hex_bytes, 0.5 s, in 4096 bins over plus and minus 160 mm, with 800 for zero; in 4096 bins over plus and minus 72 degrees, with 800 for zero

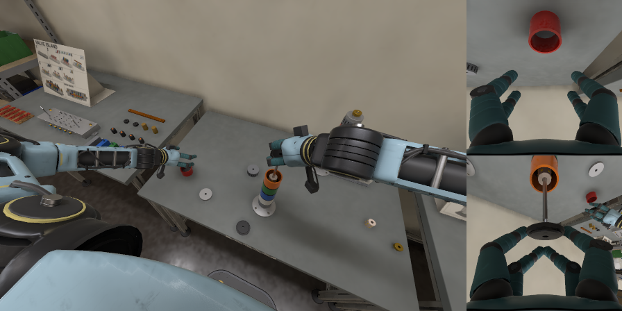R 129 361 313, -21 72 66, -95 0 -30, 49, tips 18 -31 131, 19 34 131, -19 5 131, -19 -7 131. L -217 607 487, 34 72 61, -87 0 49, 80, tips 18 48 131, 19 -48 131, -19 -48 131, -19 48 131. Base. Camera 717, 0 78 63, 100 0 0

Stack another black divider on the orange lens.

83A7FF844800800800B338008008007F38007F4800800800800800800800800800800800800473800800800800800800800800800800800800800800800
